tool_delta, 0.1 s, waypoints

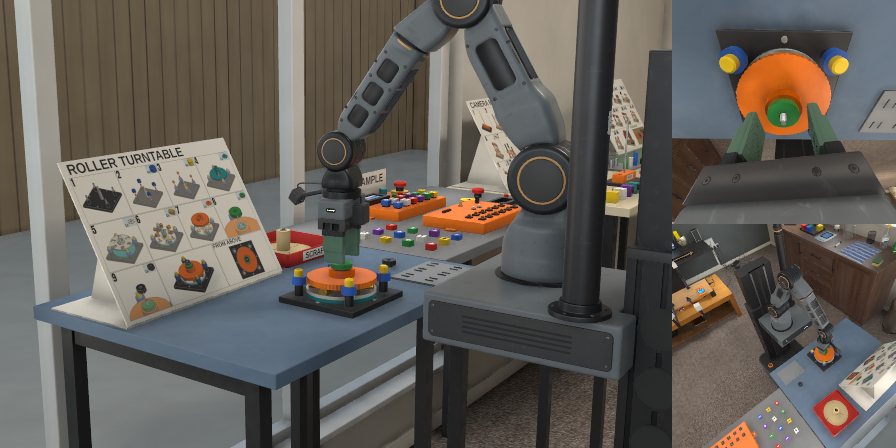R 11 407 1612, 0 100 0, 41 0 91, 54. Base. Camera 496, 0 22 98, 100 0 0

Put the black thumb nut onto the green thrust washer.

R501563478500499518488 B500500500
